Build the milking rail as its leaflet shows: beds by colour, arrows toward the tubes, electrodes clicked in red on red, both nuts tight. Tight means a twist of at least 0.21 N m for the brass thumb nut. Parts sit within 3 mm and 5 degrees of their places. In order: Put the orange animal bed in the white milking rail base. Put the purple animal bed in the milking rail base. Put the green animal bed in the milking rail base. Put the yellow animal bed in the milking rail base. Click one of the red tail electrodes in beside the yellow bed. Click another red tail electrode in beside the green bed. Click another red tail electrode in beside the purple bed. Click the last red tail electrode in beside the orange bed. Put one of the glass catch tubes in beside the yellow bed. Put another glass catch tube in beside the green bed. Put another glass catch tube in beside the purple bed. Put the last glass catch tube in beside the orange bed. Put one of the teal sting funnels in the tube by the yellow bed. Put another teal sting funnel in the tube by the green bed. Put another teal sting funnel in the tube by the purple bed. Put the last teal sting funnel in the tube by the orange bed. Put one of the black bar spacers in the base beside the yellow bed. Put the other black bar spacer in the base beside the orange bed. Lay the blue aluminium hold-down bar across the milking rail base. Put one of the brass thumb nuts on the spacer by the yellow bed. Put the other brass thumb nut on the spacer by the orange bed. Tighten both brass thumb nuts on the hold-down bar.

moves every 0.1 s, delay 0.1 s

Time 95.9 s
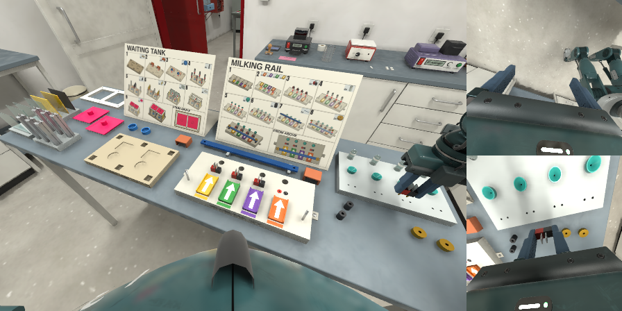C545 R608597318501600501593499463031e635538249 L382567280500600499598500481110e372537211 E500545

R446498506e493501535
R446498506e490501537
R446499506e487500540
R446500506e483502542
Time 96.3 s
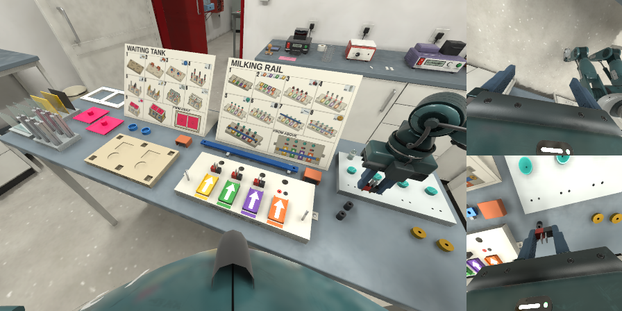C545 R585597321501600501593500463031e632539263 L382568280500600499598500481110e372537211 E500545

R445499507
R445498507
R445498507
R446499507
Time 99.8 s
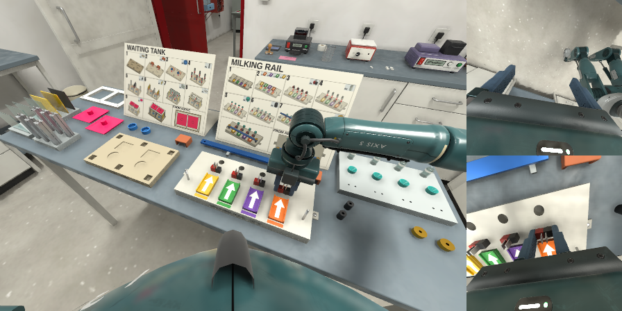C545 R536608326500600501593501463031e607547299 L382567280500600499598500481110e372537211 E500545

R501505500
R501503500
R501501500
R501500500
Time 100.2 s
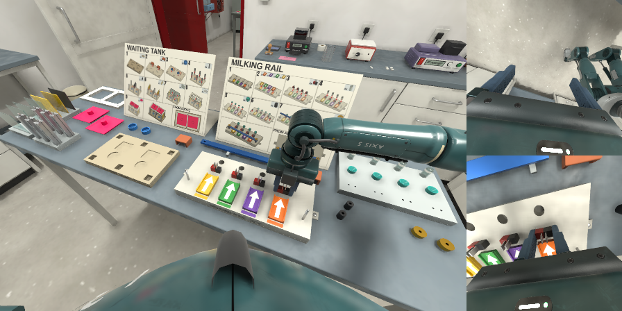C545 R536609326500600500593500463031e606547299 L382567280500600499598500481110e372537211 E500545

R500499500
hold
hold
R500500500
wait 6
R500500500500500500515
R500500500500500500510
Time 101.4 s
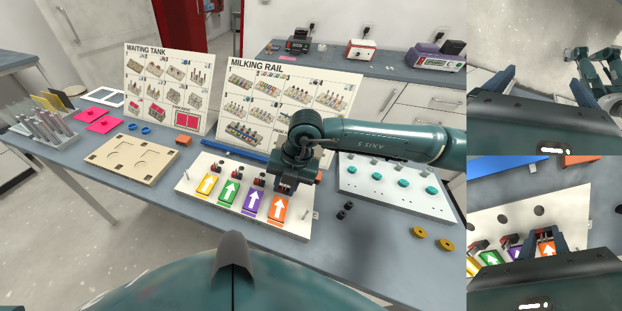C545 R536609326500600500593500463031e606547299 L382567280500600499598500481110e371537211 E500545

hold
hold
R500495499
R500487499e500490501
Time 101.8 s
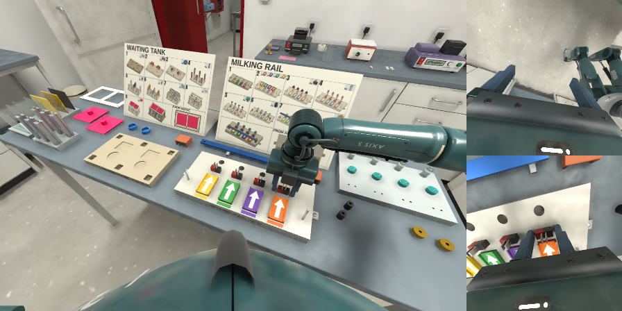C545 R536609326500600500593500463041e606547299 L382567280500600499598500481110e371537211 E500545

R502476500
R505466502
R510462505500502500491
R515465509500504500500
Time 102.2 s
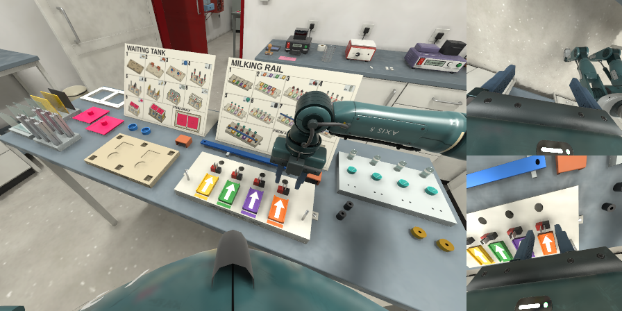C545 R538597327500600501593500463041e607542299 L382568280500600499598500481110e372537211 E500545

R521472513500508500500
R526479516500514500500
R531485518499518500500
R535488520499519500500
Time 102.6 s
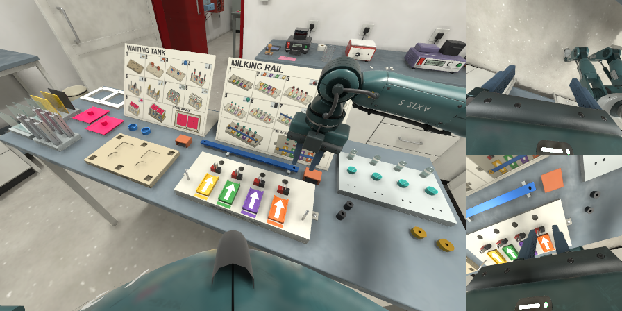C545 R547586332500600501586500449032e612537296 L382567280500600499598500481110e372537211 E500545

R539492521500519500500
R541498522500519499500
R541500523500519499500
R541499524500519500500
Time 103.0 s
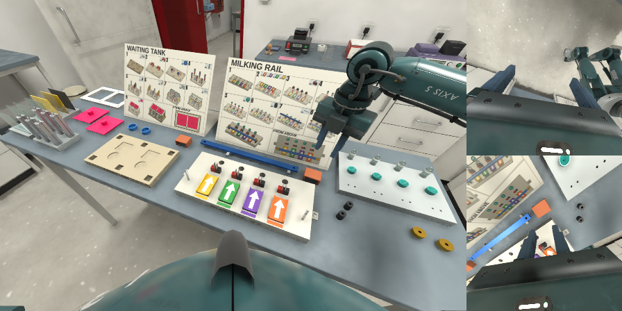C545 R564583342500600500568500427032e617536290 L382567280500600499598500481110e371537211 E500545

R542497525501519500500
R542497523501518499500
R542497522500518499500e501495498
R542497521500519500500
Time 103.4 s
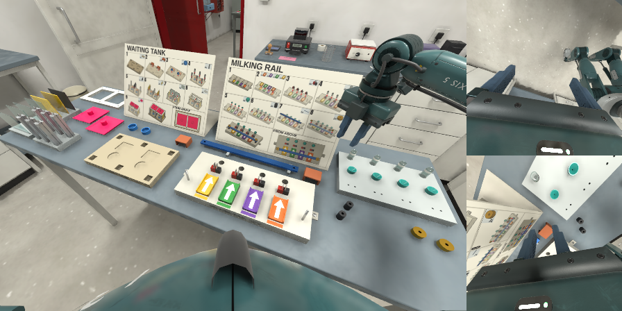C545 R582582352500600500545500411032e619536288 L382567280500600499598500481110e371537211 E500545

R540500521500519500500
R537505520500519500500
R528514516501514499500
R518524511501507499500
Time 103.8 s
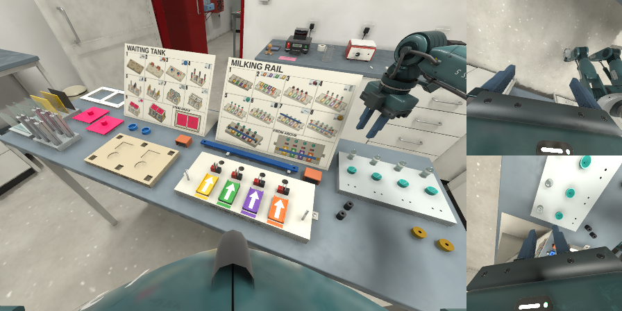C545 R599583361500600499518499402032e618535289 L382567280500600499598500481110e372537211 E500545

R509530506
R503532503
R500530501
R499524500
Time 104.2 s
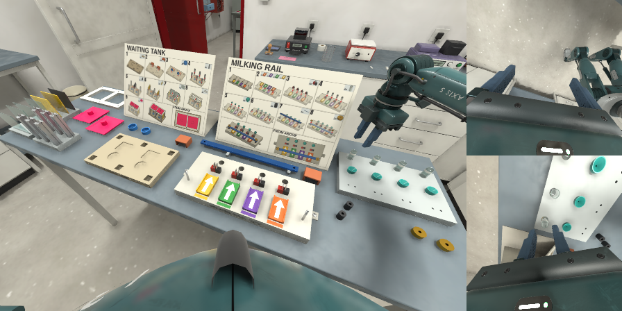C545 R602596363500600500515500401032e617539290 L382567280500600499598500481110e371537211 E500545

R499516500
hold
R500501500
hold
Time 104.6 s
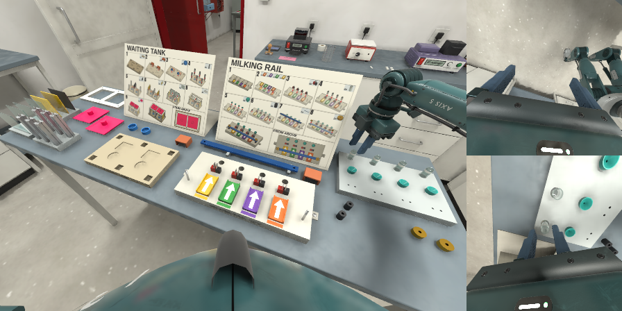C545 R602602363500600500515500401032e617542290 L382567280500600499598500481110e371537211 E500545

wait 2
R500507499
R499514498
R499518499
R499515500
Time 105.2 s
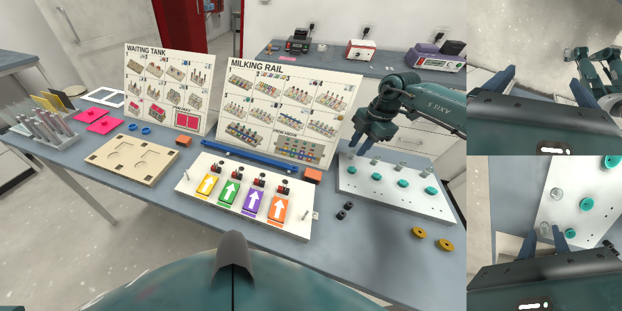C545 R602605363500600500515500401032e617543289 L382567280500600499598500481110e372537211 E500545

R499509500
hold
hold
R500500500500500500481
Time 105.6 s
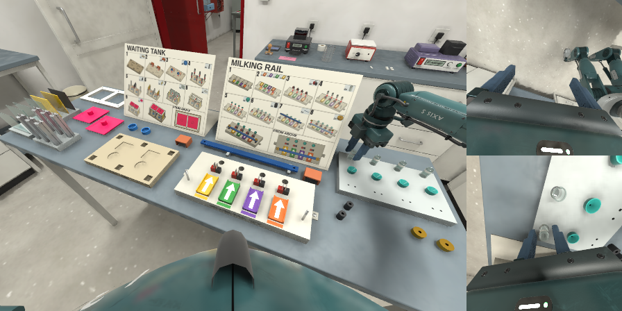C545 R602609363500600500515500401032e617545290 L382567280500600499598500481110e372537211 E500545

hold
hold
hold
R500499500
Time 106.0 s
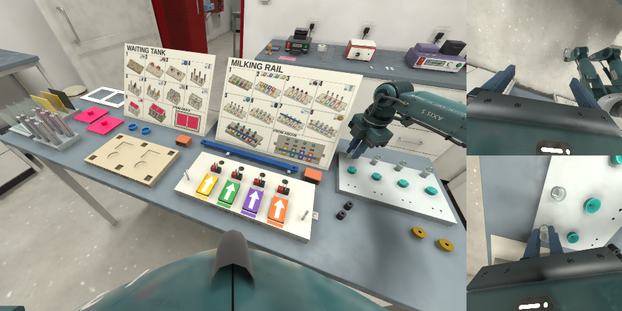C545 R602609363500600500515500401017e617545290 L382567280500600499598500481110e372537211 E500545

R500493500
R500487501500500500494
R500484500
R499485499
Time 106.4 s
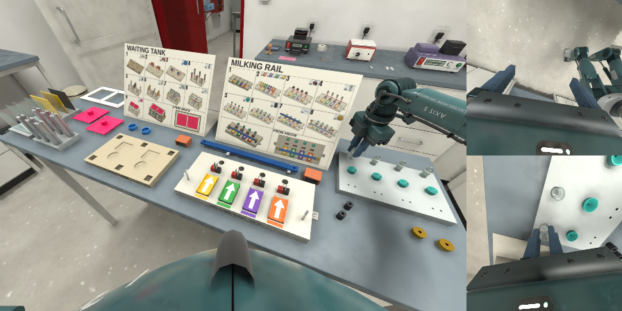C545 R602606363500600500515500401017e617544289 L382567280500600499598500481110e371537211 E500545

R499491499
R500497500
hold
hold
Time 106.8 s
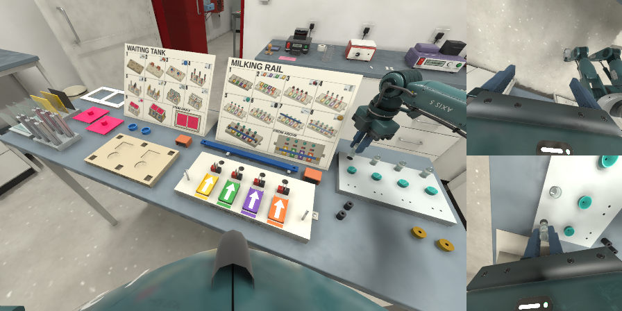C545 R602602363500600500515500401017e618542289 L382567280500600499598500481110e372537211 E500545

hold
hold
R499490500
R499479500
R499467500
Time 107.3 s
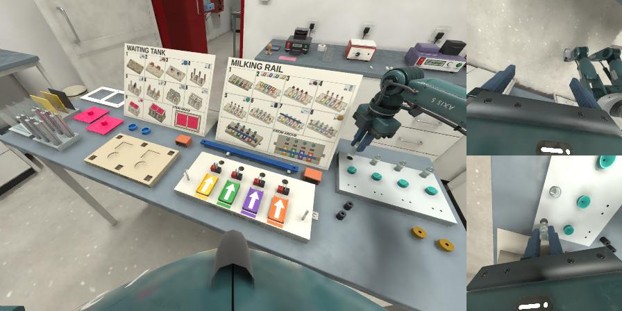C545 R601599363500600500515500401017e618542289 L382567280500600499598500481110e371537211 E500545

R498459499
R495454500
R490454500e495480506
R482458499e494481505
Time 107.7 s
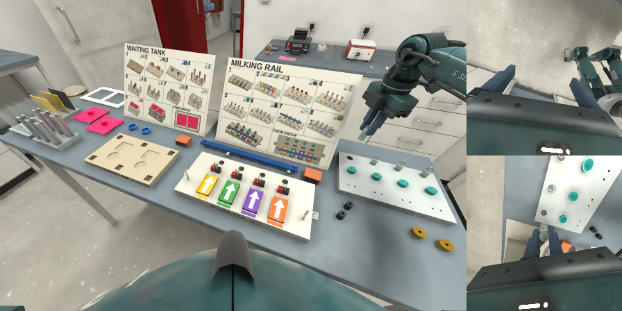C545 R600581363500600500515500401017e617536290 L382567280500600499598500481110e371537211 E500545

R474463497
R466470497499497500500
R459475498500494500500
R453486498500491500500
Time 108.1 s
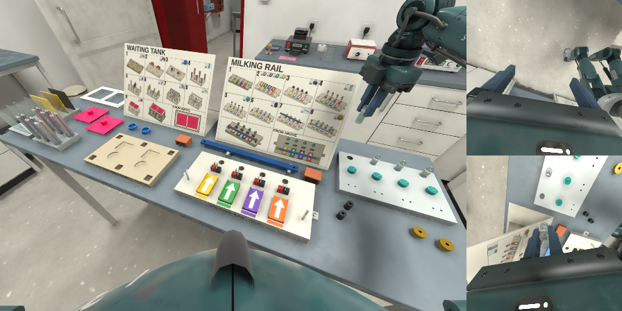C545 R588566362500600500518500402017e614529293 L382567280500600499598500481110e371537211 E500545

R449495498500490500500
R449505497500491500500
R449512496500492501500
R448516496500492501500
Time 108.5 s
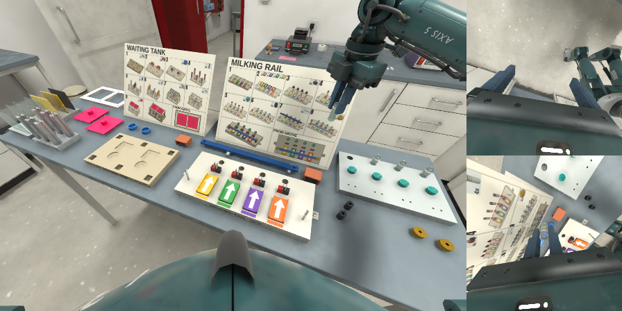C545 R566565360501600500531500405017e607527299 L382567280500600499598500481110e372537211 E500545

R447517496500492500500
R446519496500493500500
R445520496500493500500
R445520496500493501500
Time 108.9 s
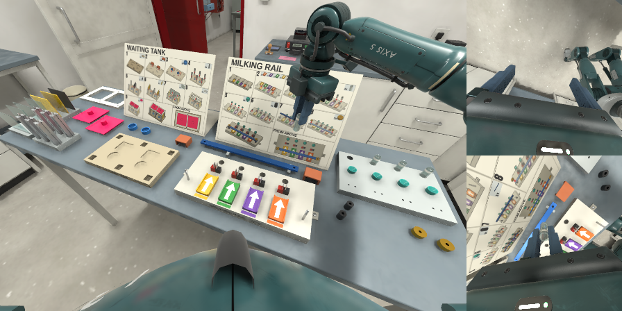C545 R546572359501600500540500408017e597530306 L382567280500600499598500481110e371537211 E500545

R446519496500493501500
R447519497500493500500
R447519498500492500500
R446519498500492500500
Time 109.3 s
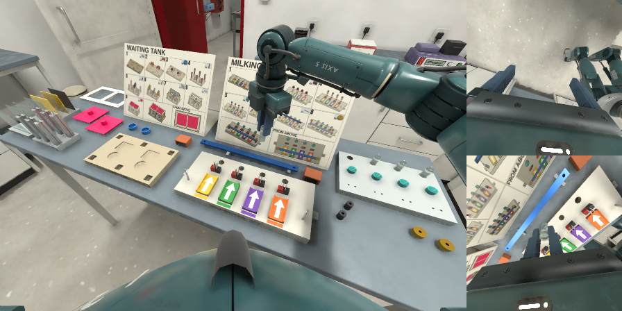C545 R519581357501600500551499414017e582533313 L382567280500600499598500481110e371537211 E500545

R447518497500493501500
R449517496501493501500
R455519495501494500500
R471523497500496500500
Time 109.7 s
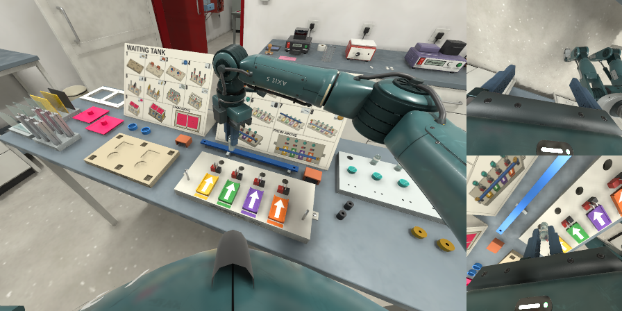C545 R497589355501600500560500420017e564537317 L382567280500600499598500481110e371537211 E500545

R487527500
R497523501
R500515500
R500507500
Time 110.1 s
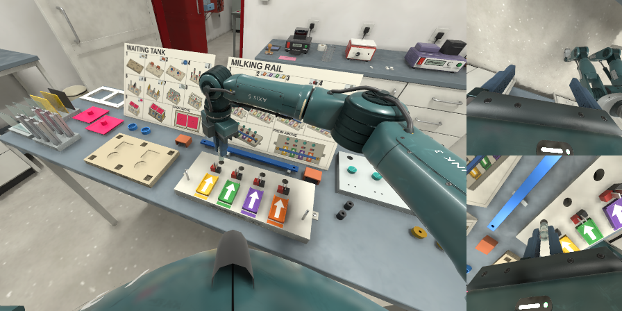C545 R491599355500600500562499422017e556542317 L382567280500600499598500481110e371537211 E500545

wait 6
R500500500
R499501500
R499504500
R499507500
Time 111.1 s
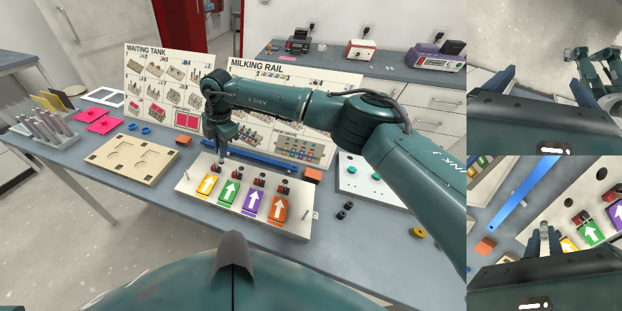C545 R491600355500600500562500422017e556543317 L382567280500600499598500481110e371537211 E500545

R500507500
R500507500
R500508499
R500509499
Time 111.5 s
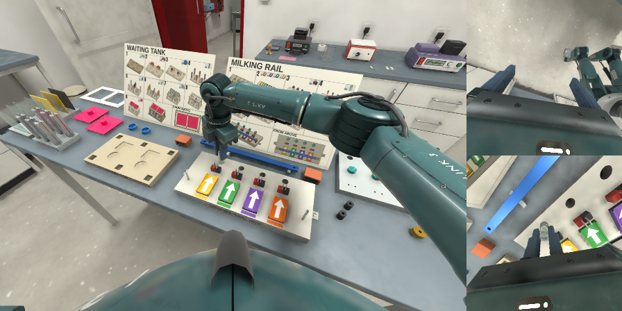C545 R491603355501600500562499422017e555544317 L382567280500600499598500481110e371537211 E500545

R500509499
R500508500
R499507500
R499506500
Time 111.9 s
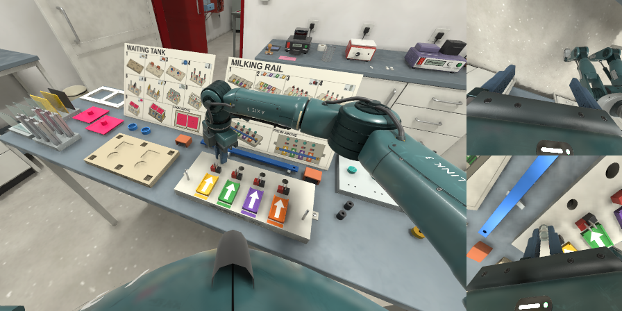C545 R491607355501600500562500422017e555546316 L382567280500600499598500481110e371537211 E500545

hold
hold
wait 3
R500502500500500500515
R500502500500500500510
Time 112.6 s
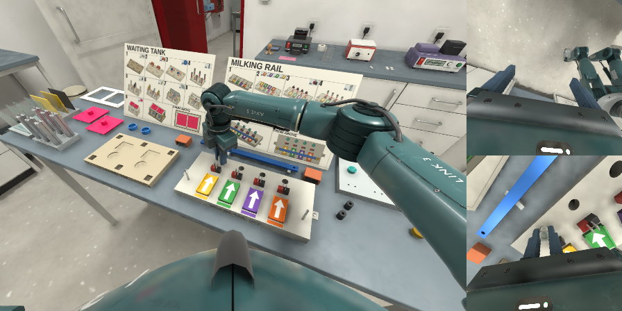C545 R491608355501600500562500422017e555547316 L382567280500600499598500481110e371537211 E500545

R500501500
hold
R500494500
R501486500
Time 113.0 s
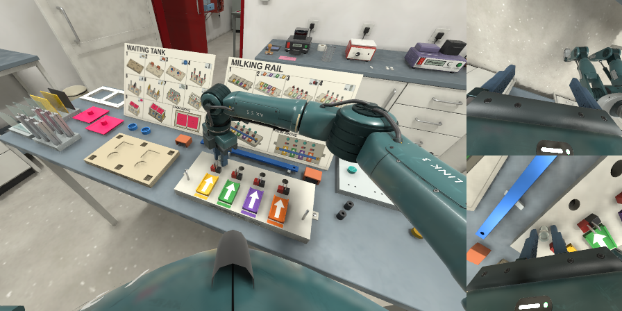C545 R491609355501600500562500422027e555547316 L382567280500600499598500481110e371537211 E500545

R504475501
R508465501
R517462500500500500506
R529467499
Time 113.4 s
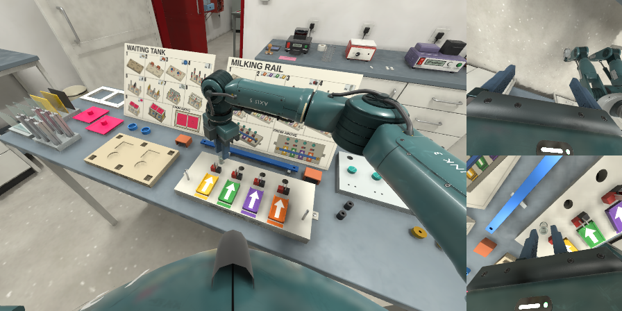C545 R493599355500600500562500422027e557542317 L382567280500600499598500481110e371537211 E500545

R540476500
R550487502
R556496502
R558500502
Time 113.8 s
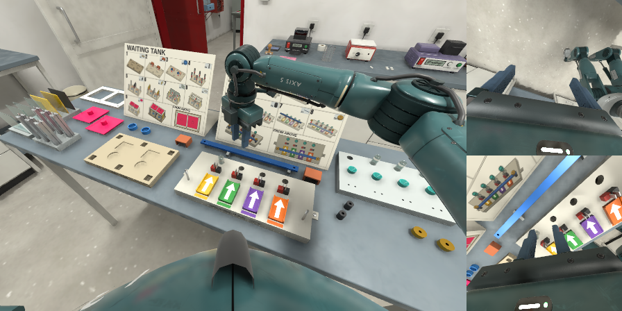C545 R509588355500600501562500422033e573537316 L382567280500600499598499481110e372537211 E500545

R557501502
R557500501e542497483
R556499500
R554499500
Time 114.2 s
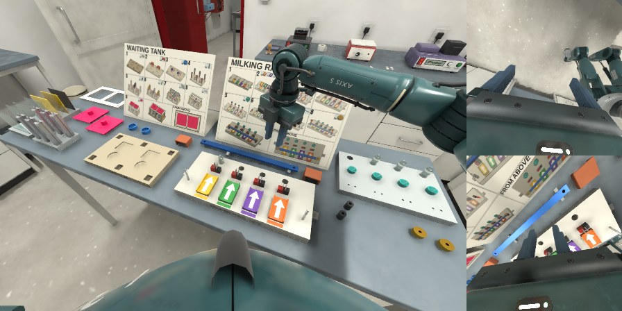C545 R534588356500600500562500422033e592537309 L382567280500600499598499481110e372537211 E500545

R554500500
R556499500
R556499500
R554500500
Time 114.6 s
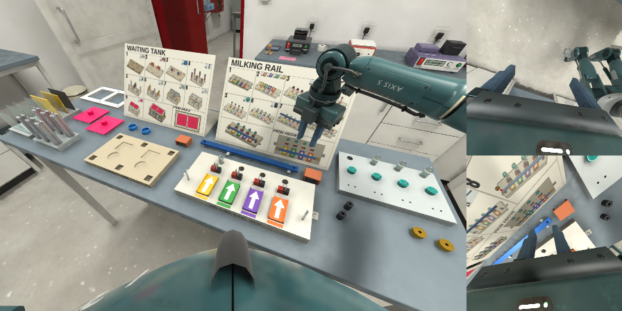C545 R558588356500600500562500422033e607537300 L382568280500600499598499481110e372537211 E500545

R553500501
R552499501
R552498501
R554498500
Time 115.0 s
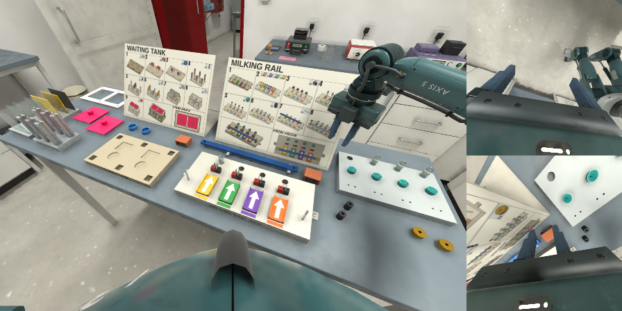C545 R581587356500600500562500422033e617537290 L382567280500600499598499481110e372537211 E500545

R555498500
R555499501
R550503501
R541511501
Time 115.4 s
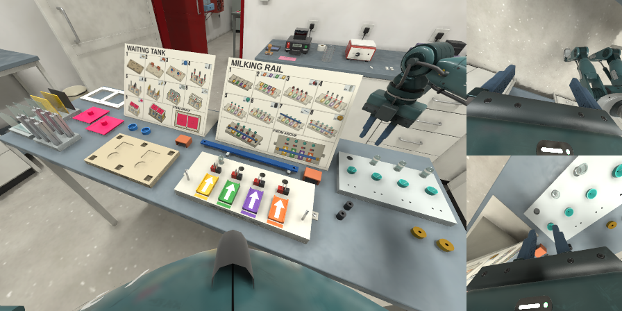C545 R605587356500600500562500422033e622537284 L382567280500600499598500481110e371537211 E500545

R527521501
R513530501e501506498
R504531500
R501526500
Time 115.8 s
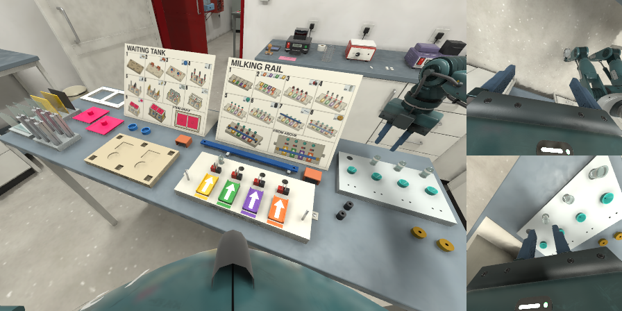C545 R617595357500600500562500422033e623539282 L382567280500600499598500481110e371537211 E500545

R501518500
hold
hold
hold
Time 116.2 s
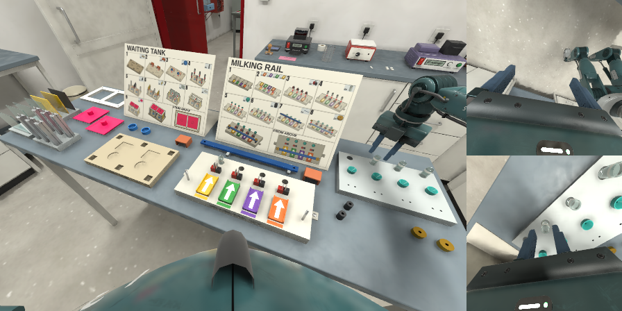C545 R618603357500600500562500422033e623541282 L382567280500600499598500481110e371537211 E500545

R500500500
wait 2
R500506499
R501512497
R502515498
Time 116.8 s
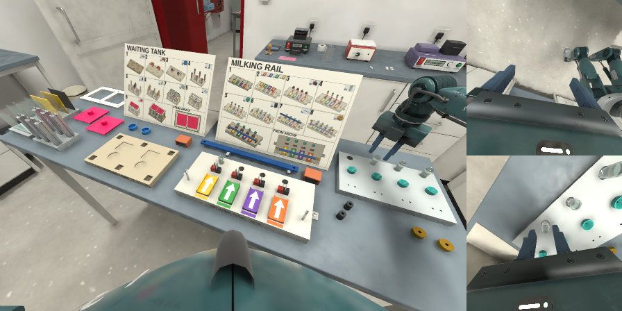C545 R618604357501600500562500422033e623542282 L382567280500600499598500481110e372537211 E500545

R502514500
hold
R500503500
hold
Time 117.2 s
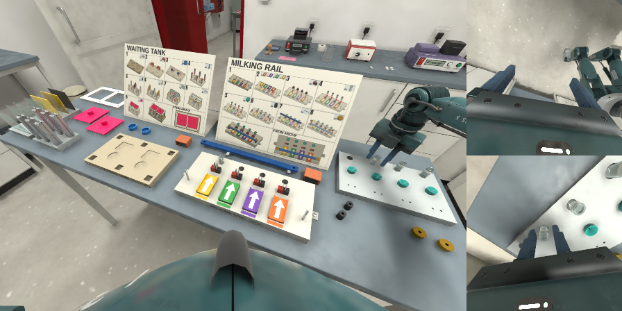C545 R618609356501600500562500422033e623544282 L382567280500600499598500481110e371537211 E500545

R500500500500500500480
hold
hold
hold
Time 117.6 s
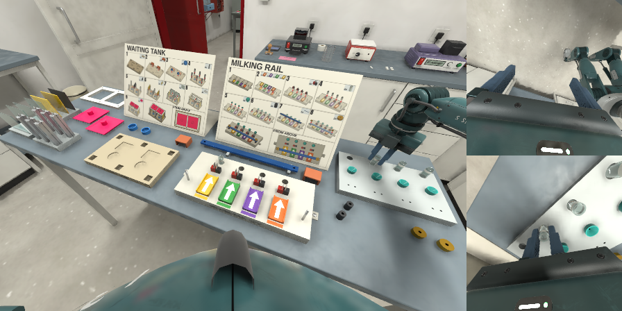C545 R618609356501600500562500422017e623544282 L382567280500600499598500481110e371537211 E500545

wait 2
R500496500500500500494
R500490499
R500485499
R500483499
